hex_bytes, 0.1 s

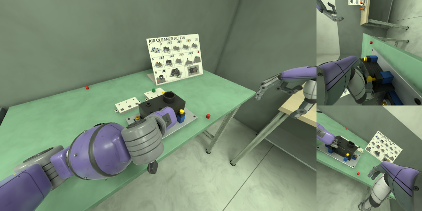R 349 215 252, 0 100 0, -44 0 90, 75, tips 15 2 124, 24 92 125, 6 91 125, -10 40 66. L -1 334 295, -35 66 67, -87 3 -49, 6, tips 16 -31 106, 19 -60 108, 7 -44 66, -10 -42 59. Base. Head 0 41. Camera 1267, 0 66 75, 100 0 0

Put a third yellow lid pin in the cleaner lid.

80080080080080080038B80080080080080080080080080080080080082380580F800800800F8D800800800800800800800800800800800800800800800800800
